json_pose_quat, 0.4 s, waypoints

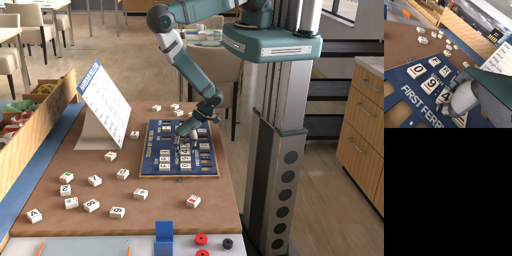R 313 39 834, 2 11 -99, 100 -8 1, 21, tips 15 21 124, 15 70 126, 7 44 67. Base. Camera 635 1239 1540, -25 -86 -44, -96 27 2
{"arm": {"position": [0.313, 0.039, 0.834], "rotation": [0.035, -0.732, -0.679, -0.044], "gripper": 0.021, "thumb": [0.015, 0.021, 0.124], "index": [0.015, 0.070, 0.126], "middle": [0.007, 0.044, 0.067]}, "base": [0.000, 0.000, 0.000]}

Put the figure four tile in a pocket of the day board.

{"arm": {"position": [0.314, 0.041, 0.832], "rotation": [0.042, -0.745, -0.662, -0.060], "gripper": 0.006, "thumb": [0.016, 0.028, 0.123], "index": [0.016, 0.064, 0.125], "middle": [0.007, 0.044, 0.066]}}
